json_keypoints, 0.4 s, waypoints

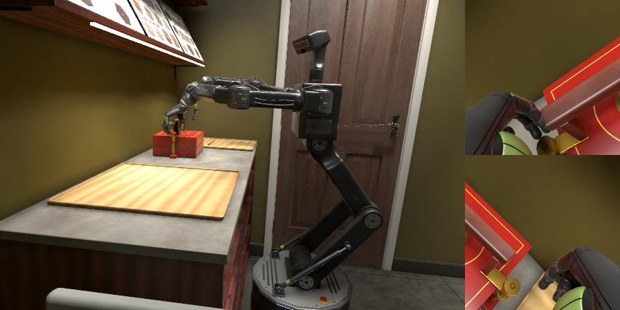R 666 -217 1032, 0 0 -100, 98 19 0, 22, tips 15 21 124, 16 73 125, 6 43 74, -10 40 66, -21 39 59. L 674 59 990, 0 0 -100, -100 -7 0, 35, tips 15 -22 124, 23 -71 125, 6 -71 125, -10 -40 66, -22 -39 59. Base. Camera 289 1425 1196, 7 -97 -22, -100 -8 4
{"right": {"points": [666.8, -216.6, 1152.2, 645.6, -220.5, 1032.2, 687.3, -212.6, 1032.1], "thumb": [15.3, 20.9, 124.1], "index": [15.6, 73.2, 125.2], "middle": [6.4, 43.4, 74.4], "ring": [-10.3, 40.2, 65.8], "little": [-21.5, 39.3, 59.3]}, "left": {"points": [674.1, 59.6, 1110.0, 647.0, 57.5, 990.0, 701.5, 61.2, 990.0], "thumb": [14.6, -21.7, 124.4], "index": [23.3, -71.1, 125.1], "middle": [6.0, -71.4, 125.1], "ring": [-10.2, -40.1, 65.9], "little": [-21.7, -39.1, 59.3]}, "base": [0.0, 0.0, 0.000]}

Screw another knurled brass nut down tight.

{"right": {"points": [666.8, -216.8, 1152.1, 645.7, -220.8, 1032.2, 687.4, -212.8, 1032.1], "thumb": [15.4, 20.7, 124.2], "index": [15.5, 73.2, 125.1], "middle": [6.3, 43.5, 74.6], "ring": [-10.4, 40.5, 65.0], "little": [-21.1, 39.1, 59.3]}, "left": {"points": [674.6, 58.5, 1110.5, 651.5, 44.2, 990.5, 697.6, 73.6, 990.6], "thumb": [14.8, -21.3, 124.4], "ring": [-10.2, -39.5, 65.2], "little": [-20.8, -39.2, 60.0]}}
